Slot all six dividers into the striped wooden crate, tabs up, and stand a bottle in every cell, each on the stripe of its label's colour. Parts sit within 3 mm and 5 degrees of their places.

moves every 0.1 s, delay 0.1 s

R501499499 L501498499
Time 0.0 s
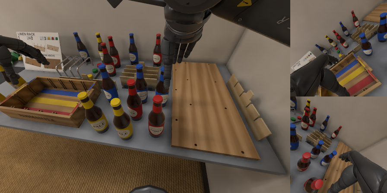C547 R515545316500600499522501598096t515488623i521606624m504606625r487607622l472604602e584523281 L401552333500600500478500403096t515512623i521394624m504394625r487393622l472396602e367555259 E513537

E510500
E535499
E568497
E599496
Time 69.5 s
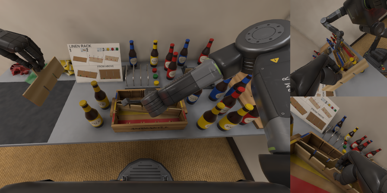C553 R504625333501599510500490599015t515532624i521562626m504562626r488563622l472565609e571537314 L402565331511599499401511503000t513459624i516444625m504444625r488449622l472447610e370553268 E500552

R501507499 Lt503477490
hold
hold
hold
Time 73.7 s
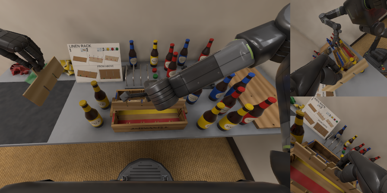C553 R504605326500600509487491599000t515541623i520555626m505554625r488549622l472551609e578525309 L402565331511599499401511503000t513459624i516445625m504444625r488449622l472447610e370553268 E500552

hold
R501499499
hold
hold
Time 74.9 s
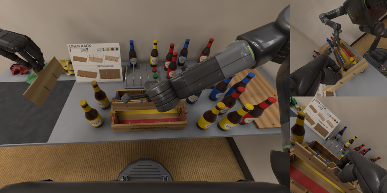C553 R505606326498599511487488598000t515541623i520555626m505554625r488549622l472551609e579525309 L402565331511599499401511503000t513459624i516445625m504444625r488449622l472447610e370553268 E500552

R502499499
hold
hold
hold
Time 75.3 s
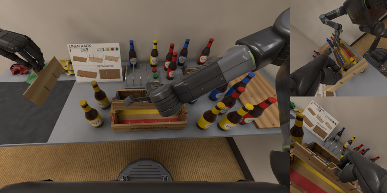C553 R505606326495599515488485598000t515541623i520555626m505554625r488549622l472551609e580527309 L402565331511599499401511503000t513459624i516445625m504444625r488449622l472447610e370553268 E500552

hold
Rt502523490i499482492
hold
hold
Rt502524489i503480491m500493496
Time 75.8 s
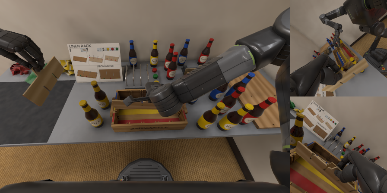C553 R505606326495599515488485598000t515540623i516555625m505554625r488549622l472551609e580527309 L402565331511599499401511503000t513459624i516445625m504444625r488449622l472447610e370553268 E500552

R501499499
R501500499
R501502499t500524489i498485493
R502503499
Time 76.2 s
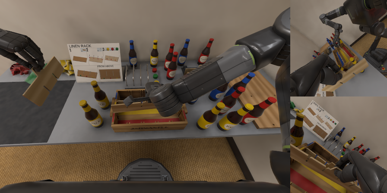C553 R505606326495599515488485598000t516540624i523553625m504555625r488549622l472551609e580527309 L402565331511599499401511503000t513459624i516445625m504444625r488449622l472447610e370553268 E500552

R502504499
R502504499i499484492
R501504499 Lt501477490
R502503499i500483492
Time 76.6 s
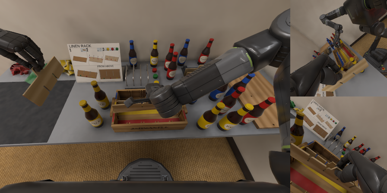C553 R505608326495599515488485598000t515540623i520554625m504555625r488549622l472551609e580528309 L402565331511599499401511503000t513459624i516445625m504444625r488449622l472447610e370553268 E500552

R502502499500500499500i502481492
R501502499
R500503499i503480491
R501503499
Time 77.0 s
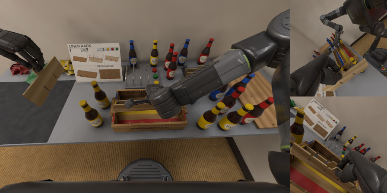C553 R505610326496599515487485598000t514540623i516554625m504555625r488549622l472551609e579529310 L402565331511599499401511503000t513459624i516445625m504444625r488449622l472447610e370553268 E500552

R501503499
R501502499500500499500i499485493m500491496
R500502499i498487494
R500502499
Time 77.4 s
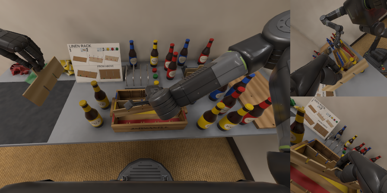C553 R505611326497599514487485598000t514540623i522553625m504556625r488549622l472551609e578530310 L402565331511599499401511503000t513459624i516445625m504444625r488449622l472447610e370553268 E500552

R500503499t504524489i499485493
R500503499501500499500
R500503499
R500503499500500499500i498486494
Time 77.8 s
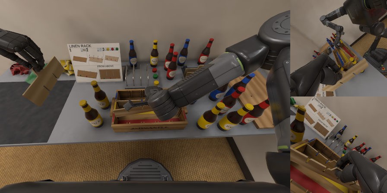C553 R505613326498599515487485598000t514540623i522553625m503556626r488549622l472551609e577531311 L402565331511599499401511503000t513459624i516445625m504444625r488449622l472447610e370553268 E500552

R500502499
R501501499
R501501499
R501500499
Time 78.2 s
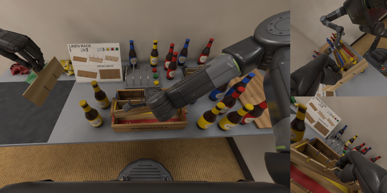C553 R504614326499599515487485598000t514540623i524553625m503556626r488549622l472551609e576532311 L402565331511599499401511503000t513459624i516445625m504444625r488449622l472447610e370553268 E500552

hold
hold
Rt505523490i496487494m501490495
hold
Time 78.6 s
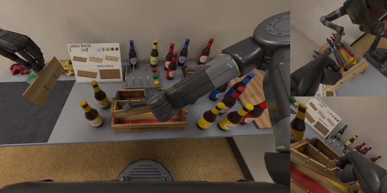C553 R504614326499599515487485598000t514540623i524553625m503556626r488549622l472551609e576532311 L402565331511599499401511503000t513459624i516445625m504444625r488449622l472447610e370553268 E500552

hold
Ri498484493m502490495
hold
Rt504519492i499486494m501492496
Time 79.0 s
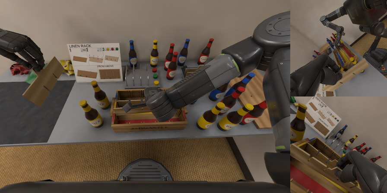C553 R504614326499599515487485598000t514540623i521554625m503555625r488549622l472551609e576532311 L402565331511599499401511503000t513459624i516445625m504444625r488449622l472447610e370553268 E500552

Rt504516494i499488495
Rt503513495i499489495m500493496
Rt503512496i499490496m501494497
Rt503511496
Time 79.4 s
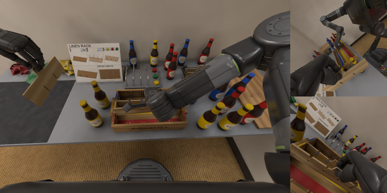C553 R504614326499599515487485598000t515540624i521554625m503555625r488549622l472551609e576532311 L402565331511599499401511503000t513459624i516445625m504444625r488449622l472447610e370553268 E500552

Ri500491497m501495498
Rt503510497i500492497
hold
Rt502510497
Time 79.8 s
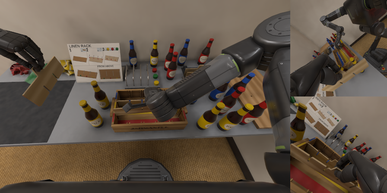C553 R504614326499599515487485598000t515539624i521554625m504555625r488549622l472551609e576532311 L402565331511599499401511503000t513459624i516445625m504444625r488449622l472447610e370553268 E500552

Ri499493498m500496498
hold
hold
Ri499493497
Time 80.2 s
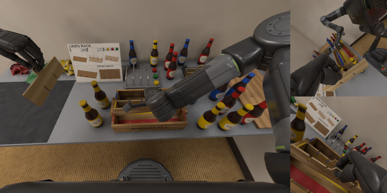C553 R504614326499599515487485598001t515538624i522554626m504554625r488549622l472551609e576532311 L402565331511599499401511503000t513459624i516445625m504444625r488449622l472447610e370553268 E500552

hold
hold
hold
hold
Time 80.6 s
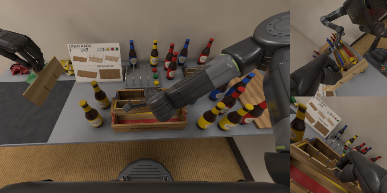C553 R504614326499599515487485598001t515538624i521554625m504554625r488549622l472551609e576532311 L402565331511599499401511503000t513459624i516445625m504444625r488449622l472447610e370553268 E500552

hold
hold
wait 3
R501496499
R501494499
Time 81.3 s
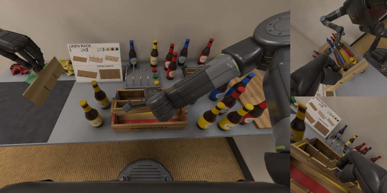C553 R504614326499599515487485598001t515538624i521554625m504554625r488549622l472551609e576532311 L402565331511599499401511503000t513459624i516445625m504444625r488449622l472447610e370553268 E500552

R501491499
R501489499
R501487499
R501487500
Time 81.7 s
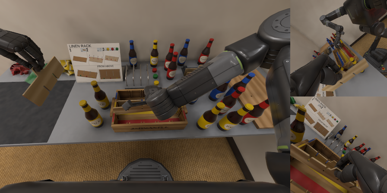C553 R504611326499599515487485598001t515538624i521554625m504554625r488549622l472551609e577530311 L402565331511599499401511503000t513459624i516445625m504444625r488449622l472447610e370553268 E500552

R501487500
R501488500
R501490499
R501492499
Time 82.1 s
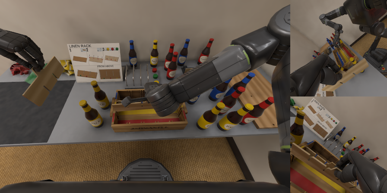C553 R504607327499599515487485598001t515538624i521554625m504554625r488549622l472551609e578527310 L402565331511599499401511503000t513459624i516445625m504444625r488449622l472447610e370553268 E500552

hold
hold
hold
hold
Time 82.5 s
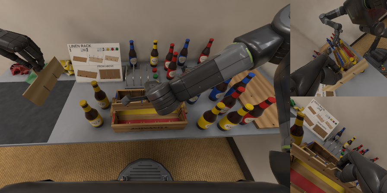C553 R504605327499599515487485598001t515538624i521554625m504554625r488549622l472551609e578526309 L402565331511599499401511503000t513459624i516445625m504444625r488449622l472447610e370553268 E500552

hold
hold
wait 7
R501499499500500499500
R501499499499501499500
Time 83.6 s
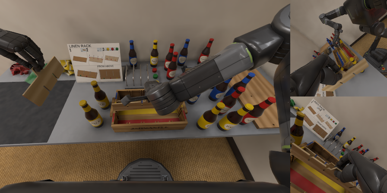C553 R504605327499599515487485598001t515538624i521554625m504554625r488549622l472551609e578526309 L402565331511599499401511503000t513459624i516445625m504444625r488449622l472447610e370553268 E500552

R500499499499502499500
R500499499499502499500
R500500499498502498500
R500499499498502498500
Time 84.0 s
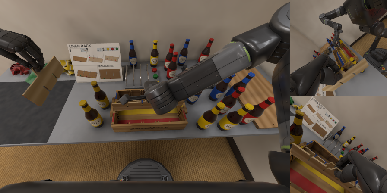C553 R504606327501599513489487599001t515538624i521554625m504554625r488549622l472551609e577526309 L402565331511599499401511503000t513459624i516445625m504444625r488449622l472447610e370553268 E500552

R500499499498502498500
R500499499498502498500
hold
R500499500499501499500
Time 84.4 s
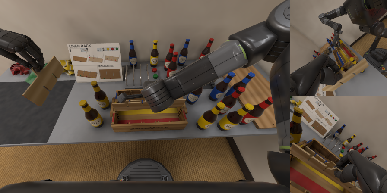C553 R504606326504599510491490599001t515538624i521554625m504554625r488549622l472551609e575525310 L402565331511599499401511503000t513459624i516445625m504444625r488449622l472447610e370553268 E500552

hold
R501499499500501500500
hold
hold
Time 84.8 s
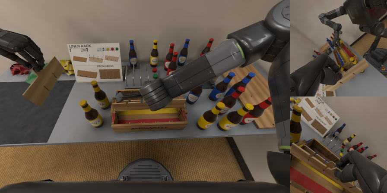C553 R504606327505599509492491599001t515538624i521554625m504554625r488549622l472551609e574525310 L402565331511599499401511503000t513459624i516445625m504444625r488449622l472447610e370553268 E500552

hold
hold
hold
hold
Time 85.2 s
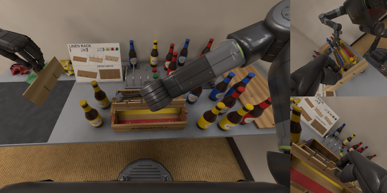C553 R504606326505599509493491599001t515538624i521554625m504554625r488549622l472551609e574525310 L402565331511599499401511503000t513459624i516445625m504444625r488449622l472447610e370553268 E500552

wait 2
R501499499
R501500499
R501502500
R500502500499500500500
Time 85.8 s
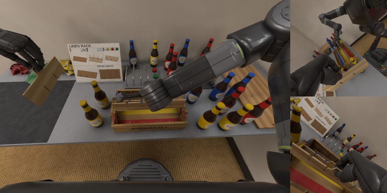C553 R504606326505599509493491599001t515538624i521554625m504554625r488549622l472551609e574525310 L402565331511599499401511503000t513459624i516445625m504444625r488449622l472447610e370553268 E500552

R500502500
R501502499
R501503499
R501503499
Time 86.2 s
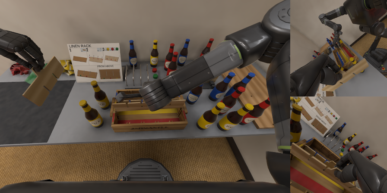C553 R504607327505600508493492599001t515538624i521554625m504554625r488549622l472551609e574526310 L402565331511599499401511503000t513459624i516445625m504444625r488449622l472447610e370553268 E500552

R501503499
R501503498
R500502498
R500502499
